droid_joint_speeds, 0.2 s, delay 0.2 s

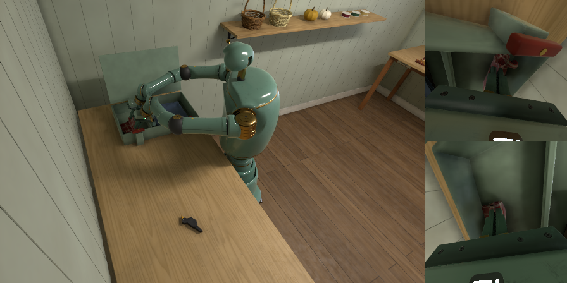R joints 88 19 -85 64 83 -75 -45, 699 -112 68, 45 9 -89, -79 -42 -44, 3. L joints 95 1 -101 63 83 -76 29, 655 -26 69, 50 -3 -87, 79 44 43, 2. Torso joints 268. Base. Camera 344 1116 1103, -9 -71 -70, -99 4 10

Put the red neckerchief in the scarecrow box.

[-0.06, 0.04, -0.06, 0.08, 0.07, -0.16, 0.12, 0.95, -0.11, 0.01, 0.02, 0.05, 0.06, 0.03, -0.02, 1.00, 0.000, 0.000, 0.000, 0.00]
